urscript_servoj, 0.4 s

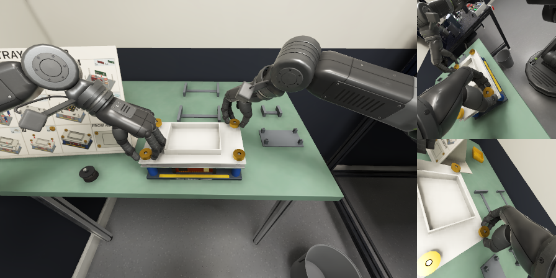R joints 108 38 -84 101 80 -66 28, 558 -70 99, 0 0 -100, 78 62 0, 22, tips 4 29 123, 26 67 126, 5 65 125, -9 42 57, -21 41 52. L joints 114 56 -91 108 125 -69 -44, 442 159 100, 0 0 -100, 5 100 0, 23, tips 27 -29 123, 22 -69 126, 4 -65 125, -10 -41 57, -22 -41 51. Torso joints 163. Base. Head 1 35. Camera 179 2 422, 69 1 -72, 1 -100 0
servoj([1.8813, 0.6555, -1.4620, 1.7629, 1.3989, -1.1470, 0.4938]) # right
rq_move(196) # right
set_thumb([0.004, 0.029, 0.123]) # right
set_index([0.026, 0.067, 0.126]) # right
set_middle([0.005, 0.065, 0.125]) # right
set_ring([-0.009, 0.042, 0.057]) # right
set_little([-0.021, 0.041, 0.052]) # right
servoj([1.9874, 0.9860, -1.5863, 1.8787, 2.1773, -1.2090, -0.7758]) # left
rq_move(195) # left
set_thumb([0.027, -0.029, 0.123]) # left
set_index([0.022, -0.069, 0.126]) # left
set_middle([0.004, -0.065, 0.125]) # left
set_ring([-0.010, -0.041, 0.057]) # left
set_little([-0.022, -0.041, 0.051]) # left
set_torso([0.163])
set_base([0.000, 0.000, 0.0000])
set_head([0.0127, 0.6086])

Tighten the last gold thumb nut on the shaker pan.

servoj([1.8817, 0.6544, -1.4629, 1.7624, 1.3980, -1.1480, 0.4959]) # right
rq_move(167) # right
set_thumb([0.014, 0.022, 0.124]) # right
set_index([0.024, 0.070, 0.125]) # right
set_middle([0.006, 0.070, 0.125]) # right
set_ring([-0.010, 0.041, 0.065]) # right
set_little([-0.022, 0.039, 0.058]) # right
servoj([1.9884, 0.9847, -1.5876, 1.8776, 2.1765, -1.2111, -0.7758]) # left
rq_move(166) # left
set_thumb([0.016, -0.024, 0.125]) # left
set_index([0.023, -0.071, 0.126]) # left
set_middle([0.006, -0.072, 0.125]) # left
set_ring([-0.010, -0.041, 0.064]) # left
set_little([-0.022, -0.039, 0.056]) # left
set_base([0.000, 0.000, 0.0003])
